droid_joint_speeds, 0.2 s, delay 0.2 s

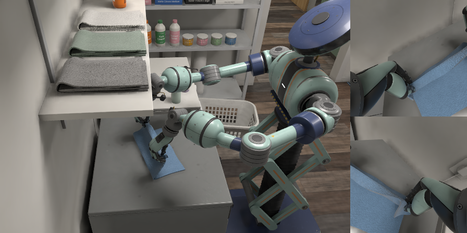R joints 74 4 -48 48 42 -81 16, 725 -61 96, -20 -5 -98, 95 25 -21, 0, tips 15 41 124, 22 54 127, 5 45 122, -13 47 122. L joints 91 30 -93 79 68 -76 67, 661 160 97, -20 -6 -98, -94 -25 21, 0, tips 22 -43 123, 24 -58 127, 5 -49 124, -12 -47 122. Torso joints 389. Camera 721 1072 1036, -9 -78 -62, -99 10 2

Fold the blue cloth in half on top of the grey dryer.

[-0.01, 0.00, 0.00, 0.01, 0.00, 0.00, 0.01, 1.00, 0.000, 0.000, 0.000, 0.000, 0.000, 0.000, 0.000, 0.000, 0.000, 0.000, 0.000, 0.000, 0.00, 0.00, 0.00, 0.00, 0.00, 0.00, 0.00, 1.00, 0.000, 0.000, 0.000, 0.000, 0.000, 0.000, 0.000, 0.000, 0.000, 0.000, 0.000, 0.000, 0.000]
